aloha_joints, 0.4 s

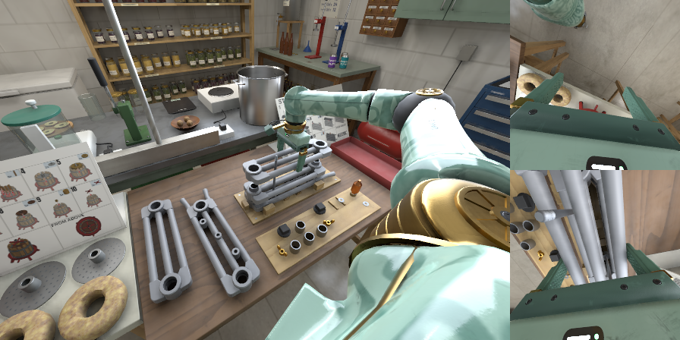R joints 104 80 -106 85 121 -95 139, 439 -551 149, 0 1 -100, 96 -27 0, 101. L joints -15 82 48 134 161 -146 101, 299 398 289, -1 -1 -100, -1 100 -1, 110. Torso joints 306. Base. Head -46 40. Camera 139 -63 579, 53 -55 -65, -72 -69 0
[-0.270, 1.428, 0.831, 2.339, 2.806, -2.556, 1.762, 1.00, 1.812, 1.400, -1.858, 1.483, 2.107, -1.651, 2.421, 0.91, 0.306, 0.000, 0.000, 0.000, -0.804, 0.704]

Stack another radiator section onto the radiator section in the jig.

[-0.273, 1.420, 0.837, 2.340, 2.810, -2.567, 1.765, 1.00, 1.744, 1.385, -1.870, 1.468, 2.063, -1.547, 2.381, 0.77, 0.307, 0.000, 0.000, 0.000, -0.804, 0.704]
